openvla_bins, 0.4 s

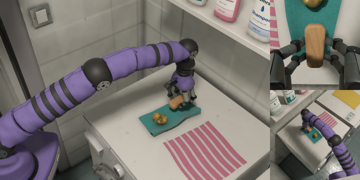R 181 40 1195, 1 71 70, -62 -54 56, 31, tips 19 -23 146, 18 24 146, -18 23 146, -18 -24 146. Camera 941, -2 -71 -71

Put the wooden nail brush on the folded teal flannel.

131 141 142 128 128 128 32 128 128 128 128 128 128 128 128 128 128 128 128
